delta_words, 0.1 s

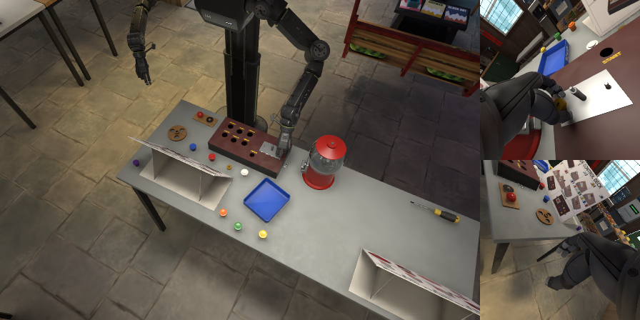R -489 1137 1237, 0 100 0, 21 0 -98, 50, tips 13 8 104, 20 71 106, 5 71 105, -8 34 56, -18 33 50. L 193 1215 822, -1 100 1, 24 0 97, 28, tips 14 -19 105, 20 -60 106, 6 -61 106, -8 -34 50, -18 -33 46. Base. Camera 2090, 0 84 54, 100 0 0

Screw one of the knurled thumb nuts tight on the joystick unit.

R right 0 tipaway 0 open 1t500499501i500500500m500500500r500500500l500500500 L right 5 up 2 near 3 tipnear 1 ccw 34 tipright 1 close 2t499498500i500502500m500502500r499500503l500500503 B500500500
